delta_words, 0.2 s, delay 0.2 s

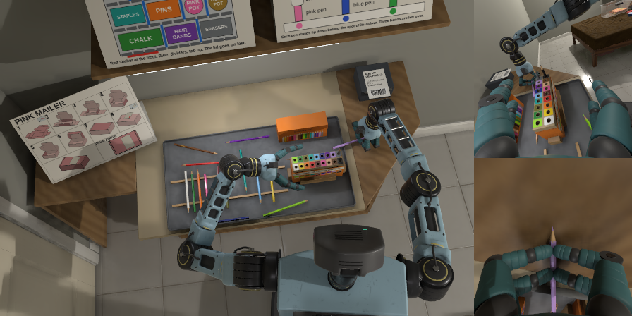R 280 1731 773, -16 99 -2, 34 4 -94, 0, tips 19 -8 108, 19 7 108, -19 7 108, -19 -7 108. L 36 1536 598, 92 37 10, -1 29 -96, 112, tips 19 66 131, 19 -66 131, -19 -66 131, -19 66 131. Base. Camera 1729, -10 92 38, 99 10 0

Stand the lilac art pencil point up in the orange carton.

R up 11t500502499i500498499m500497498r500503498 L right 0 close 1t500499500i500500500m500500500r500500500 B500500500
